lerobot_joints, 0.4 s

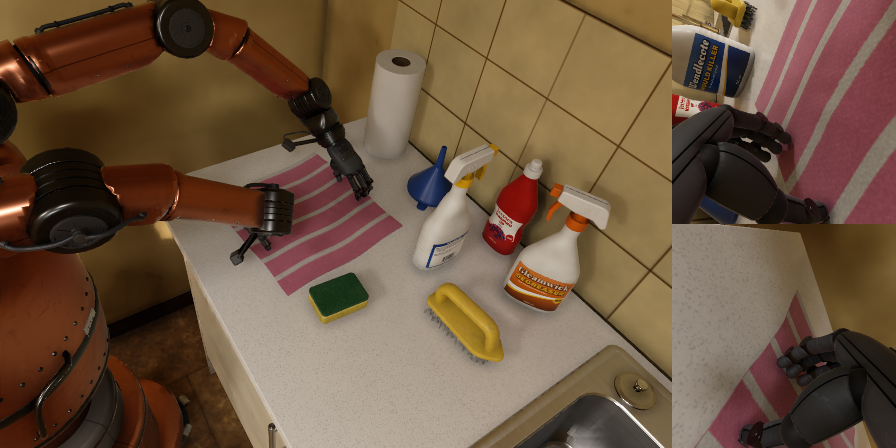R joints -40 95 -6 45 -140 -55 49, 393 321 13, 14 22 -96, -79 62 3, 58, tips 12 4 105, 18 74 106, 3 74 105, -10 75 102. L joints 47 61 3 60 39 35 -123, 543 517 13, 18 19 -97, -79 61 -3, 58, tips 12 -4 105, 18 -74 106, 3 -74 105, -10 -75 102. Torso joints 255. Camera 631 -305 768, -9 68 -73, 97 22 8
{"right_j1.pos": -39.7, "right_j2.pos": 95.0, "right_j3.pos": -6.1, "right_j4.pos": 44.8, "right_j5.pos": -140.2, "right_j6.pos": -54.9, "right_j7.pos": 49.4, "right_grip.pos": 71, "right_thumb_x.pos": 12.4, "right_thumb_y.pos": 4.1, "right_thumb_z.pos": 104.6, "right_index_x.pos": 17.7, "right_index_y.pos": 74.2, "right_index_z.pos": 105.5, "right_middle_x.pos": 3.4, "right_middle_y.pos": 74.3, "right_middle_z.pos": 105.3, "right_ring_x.pos": -10.5, "right_ring_y.pos": 75.1, "right_ring_z.pos": 102.2, "left_j1.pos": 46.9, "left_j2.pos": 61.4, "left_j3.pos": 3.4, "left_j4.pos": 59.6, "left_j5.pos": 39.2, "left_j6.pos": 34.9, "left_j7.pos": -123.5, "left_grip.pos": 72, "left_thumb_x.pos": 12.1, "left_thumb_y.pos": -3.7, "left_thumb_z.pos": 104.6, "left_index_x.pos": 17.7, "left_index_y.pos": -74.2, "left_index_z.pos": 105.5, "left_middle_x.pos": 3.4, "left_middle_y.pos": -74.3, "left_middle_z.pos": 105.3, "left_ring_x.pos": -10.5, "left_ring_y.pos": -75.1, "left_ring_z.pos": 102.2, "t1.pos": 255.2}

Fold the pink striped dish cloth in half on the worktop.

{"right_j1.pos": -39.4, "right_j2.pos": 96.1, "right_j3.pos": -6.1, "right_j4.pos": 43.3, "right_j5.pos": -140.3, "right_j6.pos": -55.6, "right_j7.pos": 49.6, "right_grip.pos": 53, "right_thumb_x.pos": 12.4, "right_thumb_y.pos": 13.1, "right_thumb_z.pos": 104.5, "right_index_x.pos": 17.6, "right_index_y.pos": 64.0, "right_index_z.pos": 105.5, "right_middle_x.pos": 3.4, "right_middle_y.pos": 65.4, "right_middle_z.pos": 105.4, "right_ring_x.pos": -10.4, "right_ring_y.pos": 65.1, "right_ring_z.pos": 102.3, "left_j1.pos": 47.1, "left_j2.pos": 61.8, "left_j3.pos": 3.4, "left_j4.pos": 59.1, "left_j5.pos": 39.2, "left_j6.pos": 35.1, "left_j7.pos": -123.5, "left_grip.pos": 53, "left_thumb_x.pos": 13.0, "left_thumb_y.pos": -12.7, "left_thumb_z.pos": 104.6, "left_index_x.pos": 17.6, "left_index_y.pos": -63.8, "left_index_z.pos": 105.5, "left_middle_x.pos": 3.5, "left_middle_y.pos": -63.5, "left_middle_z.pos": 105.4, "left_ring_x.pos": -10.4, "left_ring_y.pos": -65.1, "left_ring_z.pos": 102.2, "t1.pos": 254.9}
